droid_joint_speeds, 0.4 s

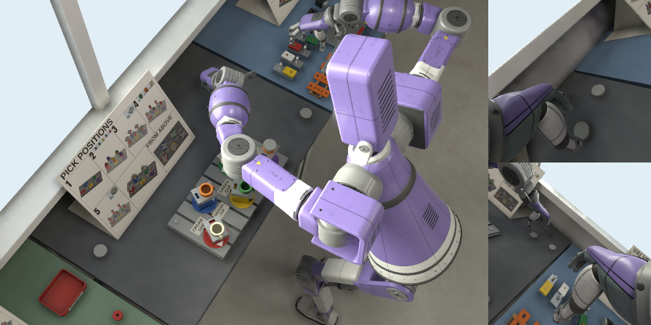R joints 99 98 -70 119 84 -53 15, 440 -389 184, 0 0 -100, 98 18 0, 84, tips 15 -3 124, 24 96 125, 7 96 125, -10 40 66. L joints 109 -5 -96 53 59 -51 46, 637 -144 64, 0 0 -100, -91 41 0, 54, tips 15 -12 125, 24 -81 126, 6 -81 125, -10 -40 66. Torso joints 395. Base. Camera 32 742 1623, 22 -40 -89, -85 -52 2

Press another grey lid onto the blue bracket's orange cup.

[0.00, 0.00, 0.00, 0.00, 0.00, 0.00, 0.00, 0.13, 0.000, 0.000, 0.000, 0.000, 0.000, 0.000, 0.000, 0.000, 0.000, 0.000, 0.000, 0.000, -0.02, -0.01, -0.01, -0.02, -0.01, 0.02, 0.00, 0.44, 0.000, 0.000, 0.000, 0.000, 0.000, 0.000, 0.000, 0.000, 0.000, 0.000, 0.000, 0.000, -0.002, 0.000, 0.000, 0.000]
